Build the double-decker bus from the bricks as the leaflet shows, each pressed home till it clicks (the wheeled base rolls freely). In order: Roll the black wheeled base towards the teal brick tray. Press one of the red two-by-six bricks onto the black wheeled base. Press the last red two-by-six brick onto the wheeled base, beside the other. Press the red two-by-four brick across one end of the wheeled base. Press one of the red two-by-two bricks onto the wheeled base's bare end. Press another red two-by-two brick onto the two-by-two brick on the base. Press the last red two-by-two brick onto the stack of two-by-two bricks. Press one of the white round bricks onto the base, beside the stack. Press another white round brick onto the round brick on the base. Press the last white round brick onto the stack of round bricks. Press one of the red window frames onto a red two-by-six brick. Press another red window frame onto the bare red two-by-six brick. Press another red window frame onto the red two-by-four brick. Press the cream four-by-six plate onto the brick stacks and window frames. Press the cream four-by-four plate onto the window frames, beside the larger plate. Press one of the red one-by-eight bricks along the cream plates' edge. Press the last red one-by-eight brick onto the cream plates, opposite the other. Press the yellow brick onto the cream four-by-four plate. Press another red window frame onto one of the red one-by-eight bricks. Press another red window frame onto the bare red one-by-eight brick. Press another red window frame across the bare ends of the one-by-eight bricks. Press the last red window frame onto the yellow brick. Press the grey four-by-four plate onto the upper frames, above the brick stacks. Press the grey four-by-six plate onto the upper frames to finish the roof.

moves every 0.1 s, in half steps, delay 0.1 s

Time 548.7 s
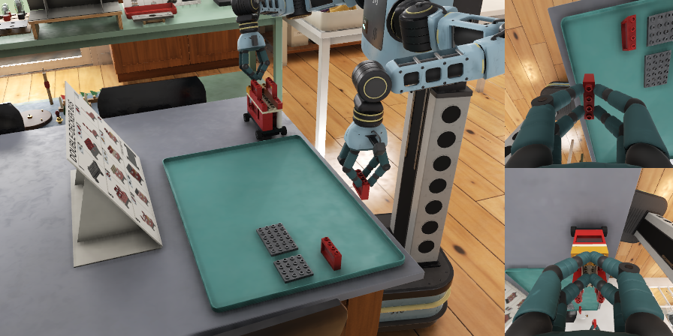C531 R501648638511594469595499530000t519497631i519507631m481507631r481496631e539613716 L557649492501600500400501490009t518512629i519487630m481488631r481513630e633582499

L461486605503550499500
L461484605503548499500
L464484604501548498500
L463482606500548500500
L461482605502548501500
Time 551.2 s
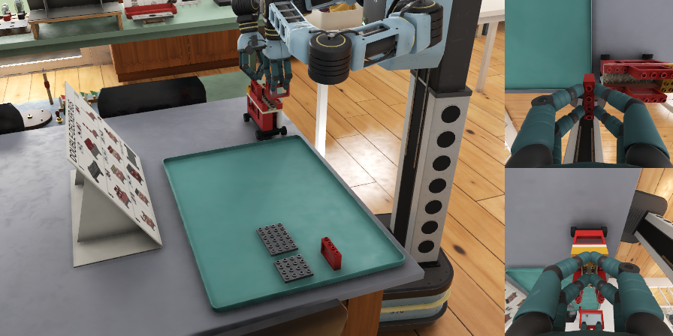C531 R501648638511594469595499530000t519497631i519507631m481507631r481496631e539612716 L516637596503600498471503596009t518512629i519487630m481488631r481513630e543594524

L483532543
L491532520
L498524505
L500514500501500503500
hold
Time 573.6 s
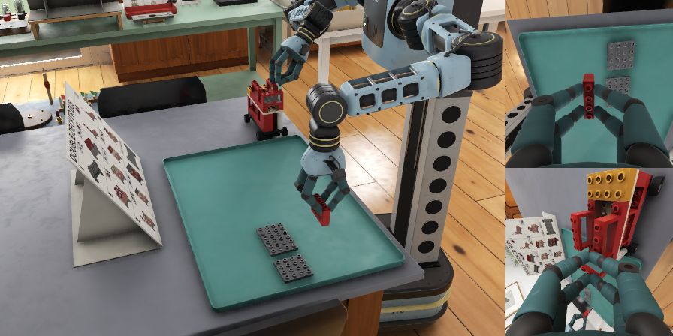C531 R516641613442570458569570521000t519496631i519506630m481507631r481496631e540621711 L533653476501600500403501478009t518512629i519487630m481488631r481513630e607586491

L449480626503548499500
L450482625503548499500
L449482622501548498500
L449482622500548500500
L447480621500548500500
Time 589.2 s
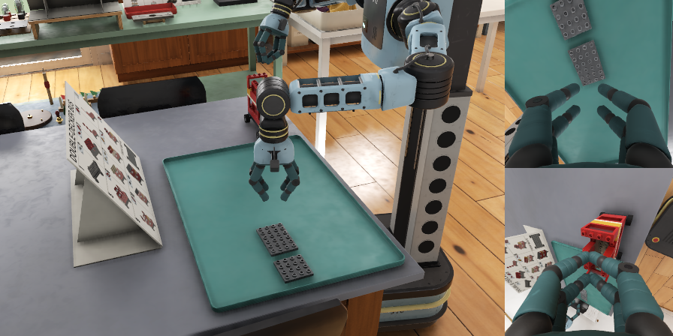C531 R507632633466586462586545525000t519496631i519506631m481507631r481496631e545609725 L511656485502600502400502498024t518520631i519480631m481479631r481520631e587595493

R451502609507498459500t500467502i500533502m500532502r500467502 L536518378497458501500e495498502
R451504608507498459500t500462501i500536502m500540501r500460501 L537524379497458501500
R454504602507498461500t500470500i500535500m500535500r500463500 L532534396497466501500
R459502596506498463500t500482498 L524552423498478499500
R466500585506498468500 L514558454
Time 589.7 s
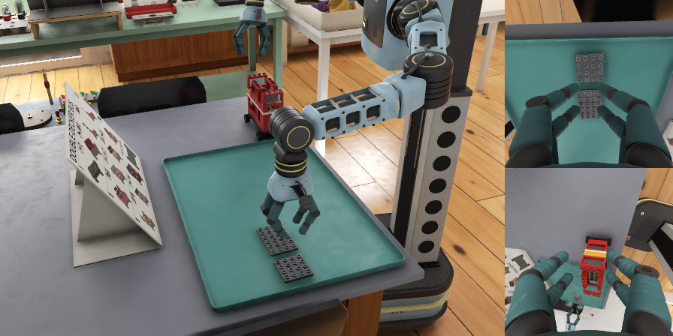C531 R497632655493593465594518528061t519460632i519537633m481540633r481462633e549604730 L518660460501600502405501469024t518520631i519480631m481479631r481520631e586596493

R473500569507498475500t500496499 L507554479
R482502549506500483500 L502540495497500501500
hold
R499502513
hold
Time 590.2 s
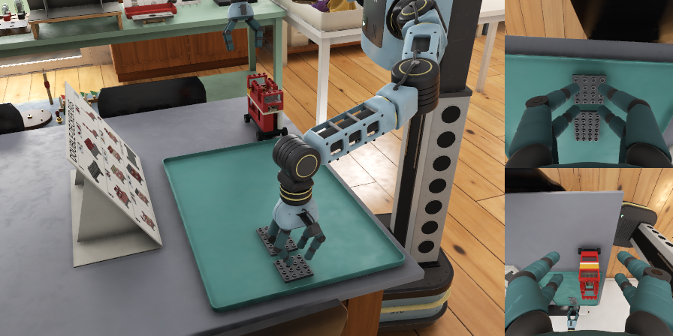C531 R492633668509594468596500529079t519452631i519547631m481548631r481452631e547603728 L519670454501600502406502465024t518520631i519480631m481479631r481520631e582599495

hold
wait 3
L502498505
hold
L502498505
hold
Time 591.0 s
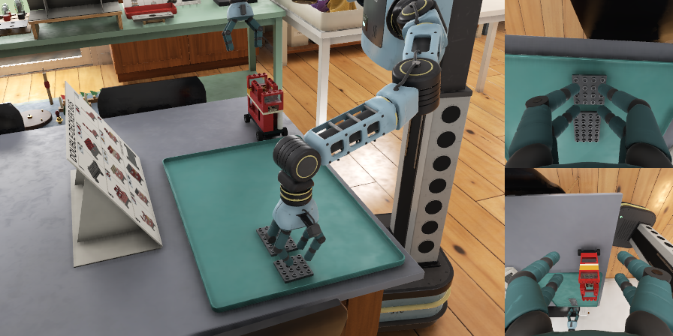C531 R492633668509594469596500529080t519452631i519548631m481548631r481452631e546603728 L519670454501600501406501465024t518520631i519480631m481479631r481520631e582599495

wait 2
Lt500502501i500498501m500498501r500502501
Lt500512503i500488503m500488503r500512503
Lt500526504i500472504m500472504r500528504
Lt500536501i500461500m500464501r500536501
Lt500533497i500464497m500465497r500536497
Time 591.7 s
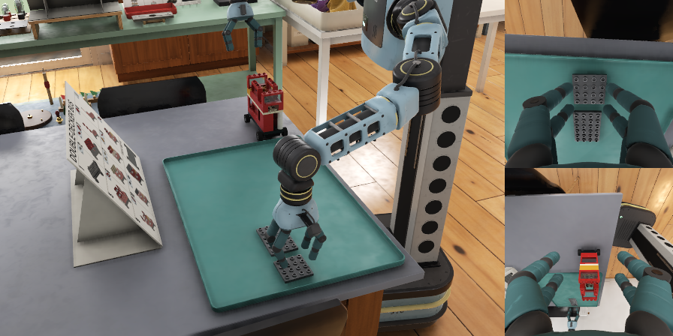C531 R492633668509594469596500529080t519452631i519548631m481548631r481452631e546603728 L519670454501600501406501465057t518537635i519464635m481464635r481536635e582599495

Lt500523496
Lt500511497m500487497
hold
hold
L503500499t500490500i500510500m500511500r500489500
L502504496t500488500i500512500r500488500
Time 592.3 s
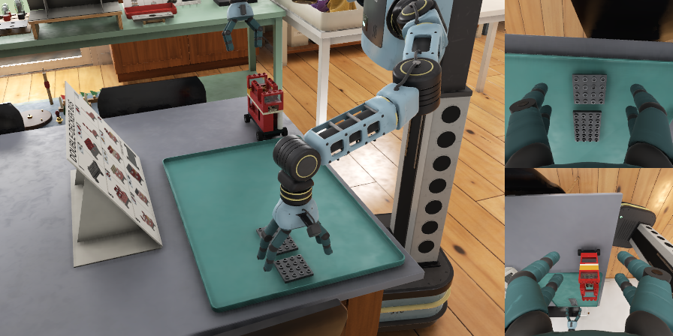C531 R492633668509594469596500529080t519452631i519548631m481548631r481452631e546603728 L519670454501600501406501465112t518566631i519434631m481434631r481566631e582599495

L502504496497500501500t500489500i500511500r500488500
L502506496t500489499i500510499m500509499r500490499
L503506497t500489498i500510499m500510499r500489499
L504510500t500489494i500511497m500510499r500489495
L502514501t500485486i500512489m500511492r500487488
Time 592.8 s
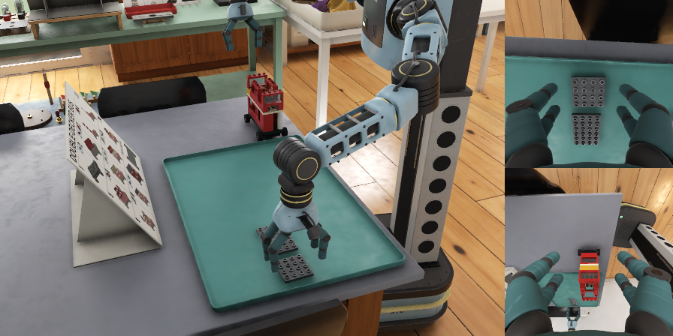C531 R492633668509594469596500529080t519452631i519548631m481548631r481452631e546603728 L519672454501600500406501465081t518548631i519450631m481449631r481549631e582600495

L502518501t500494491i500515485m500513486r500492491
L500520500t500495492i500505491m500506491r500495492
L501522503t500496495i500505493m500505492r500495493
L501522503t500498498i500499499m500502497r500497497
L501524503t500495499i500508498m500508498r500492498
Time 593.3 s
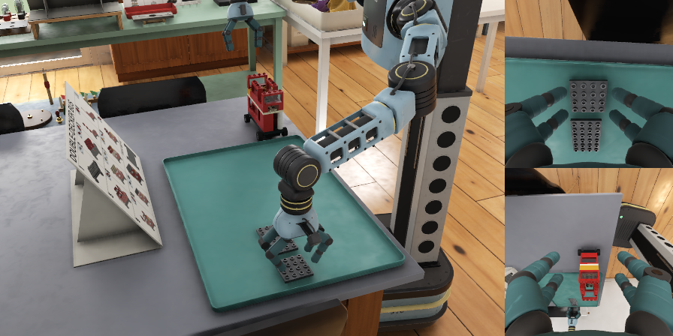C531 R492633668509594469596500529080t519452631i519548631m481548631r481452631e546603728 L519676453501600500406501465054t518535618i519465619m481463620r481536620e580601495

L501522503t500499499i500503498m500504497r500497498
L501520503t500495498i500507498m500507499r500493498
L501512503t500492496i500512495m500512496r500488495
L502506501t500501500i500498499m500499498r500501499
hold
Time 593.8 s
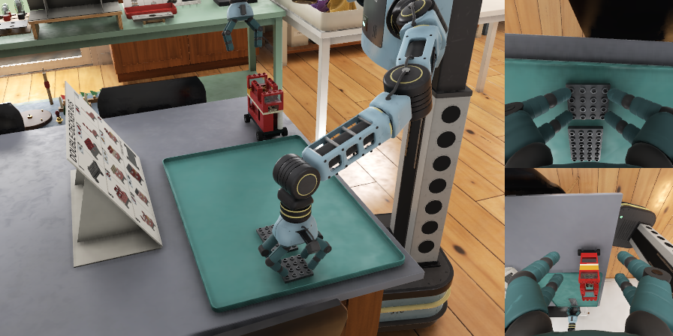C531 R492633668509594469596500529080t519452631i519548631m481548631r481452631e546603728 L519680454501600500406501465040t518528615i519472616m481472617r481528616e579603496

Li500493501
Lt500502500r500504500
hold
L503500503
L503502503502500501500
L505504504
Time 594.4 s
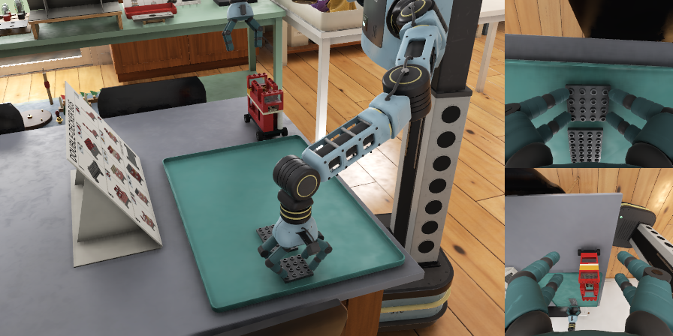C531 R492633668509594469596500529080t519452631i519548631m481548631r481452631e546603728 L519681453501600500406501465047t519532615i519469615m481468615r481532615e579604497

L503504503
L503506503
L502506501
L502506501
L502504501
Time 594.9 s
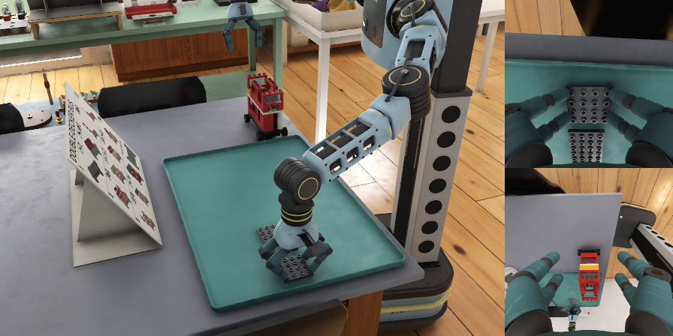C531 R492633668509594469596500529080t519452631i519548631m481548631r481452631e546603728 L519682454500600501406501465047t519532615i519469615m481468615r481532615e578604497

L502504501
hold
L502504501i500499500
hold
hold
Lr500495496
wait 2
Lt500498499i500503499m500503499r500499500
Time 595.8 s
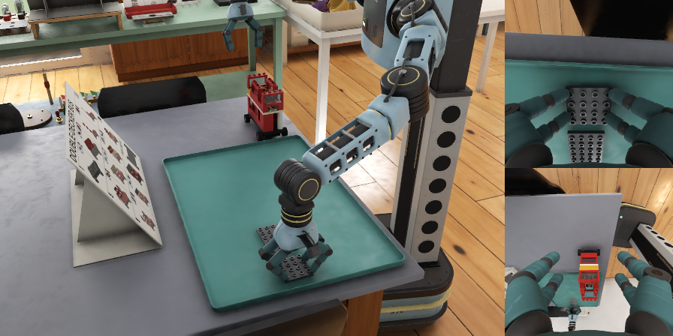C531 R492633668509594468596500529080t519452631i519548631m481548631r481452631e546603728 L519682454500600501406501465047t519531615i519468615m481468615r481529613e578605497

Lt500496499i500506498m500506498r500496500
hold
Lt500496499i500506498m500507498r500494499
Lt500496498i500506498m500506498r500493497
Lt500496498i500507498m500507498r500492497
Lt500495498i500508497m500508497r500491496
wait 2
L502498501
L502492501
L502486501
R502498501 L502478501
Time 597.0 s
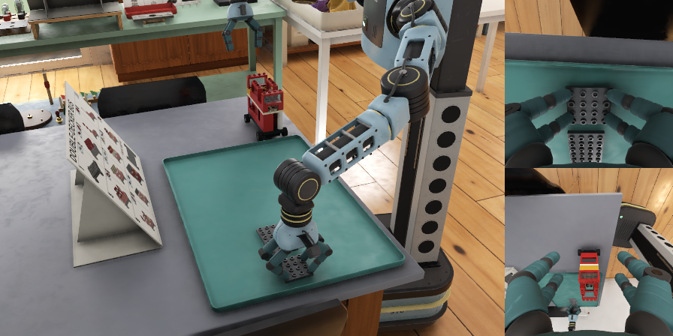C531 R492633668509594469596500529080t519452631i519548631m481548631r481452631e546603728 L519682453501600501406501465041t519529614i519471614m481471614r481529614e578604497

L502474501
L502474501
L502480501
hold
hold
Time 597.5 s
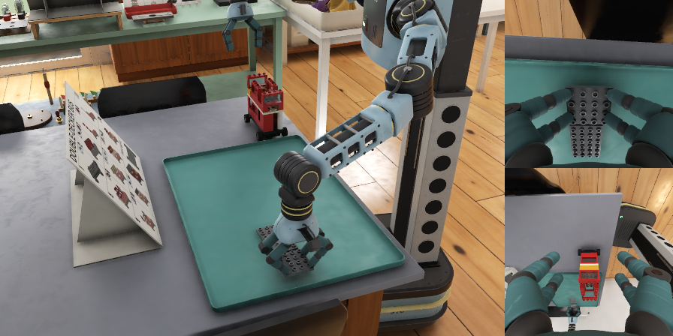C531 R492633668509594469596500529080t519452631i519548631m481548631r481452631e546603728 L519678453500600501406501465041t519529614i519471614m481471614r481529614e579603496

hold
hold
L502476501
L502452501
L502416501
L504390506
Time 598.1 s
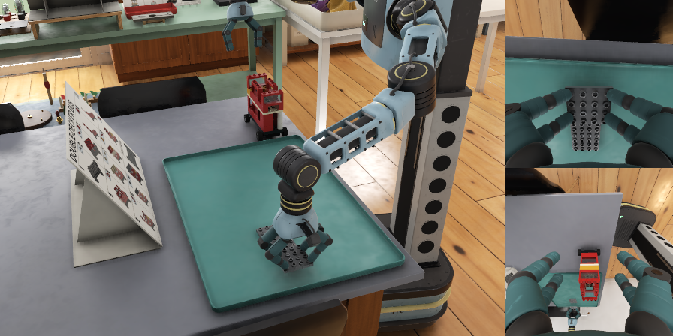C531 R492633668509594469596500529080t519452631i519548631m481548631r481452631e546603728 L519674453500600501406501465041t519529614i519471614m481471614r481529614e580601495

L504382526
L503388552
L499414585501502498500
L495440612
L493460626
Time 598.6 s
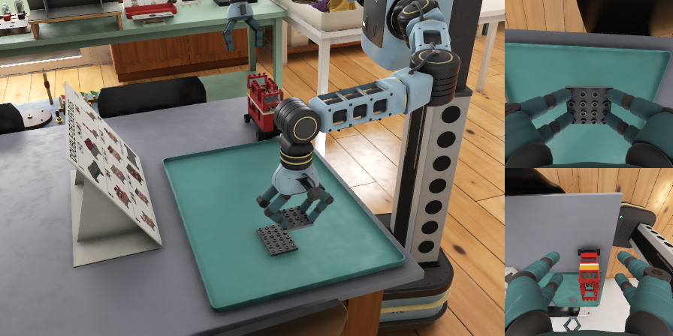C531 R492633668509594469596500529080t519452631i519548631m481548631r481452631e546603728 L519653461500600500406500465041t519529614i519471614m481471614r481529613e589594492

L495470632
L498476635
L500478641503502499500
L500480641
L497480642
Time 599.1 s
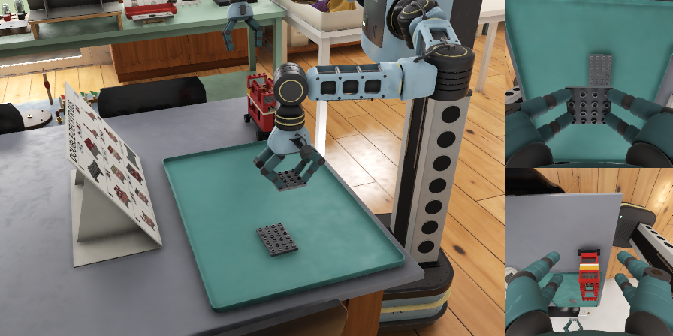C531 R492633668509594469596500529080t519452631i519548631m481548631r481452631e546603728 L518647488501600499406500466041t519529614i519471614m481471614r481529613e595591491

L495480638
L495480638504502500500
L493482637e455510506
L494484640503502499500
L495486643
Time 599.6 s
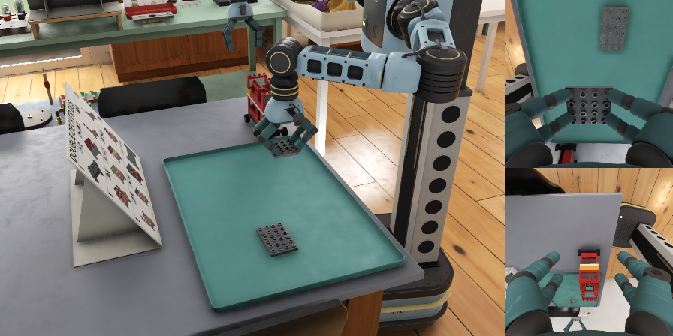C531 R492633668509594469596500529080t519452631i519548631m481548631r481452631e546603728 L516644515500600500406500467041t519529614i519471614m481471614r481529613e591592492

L497486643
L497484642
L501482639503502499500
L498480635
L496478634e410510545
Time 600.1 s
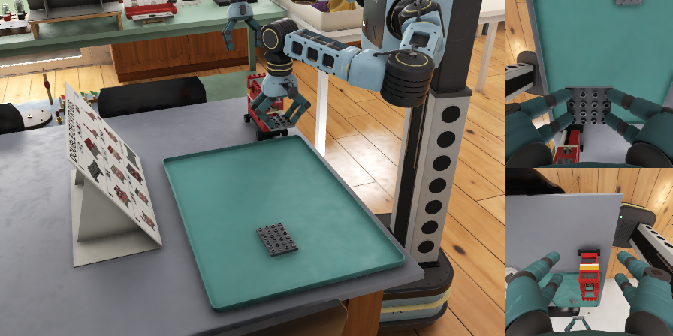C531 R492633668509594469596500529080t519452631i519548631m481548631r481452631e546603728 L515641543501600500405501467041t519529614i519471614m481471614r481529613e577595496

L494478634502502501500
L496478634
L498478635
L497476637502502501500e406490581
L495480636e409478589
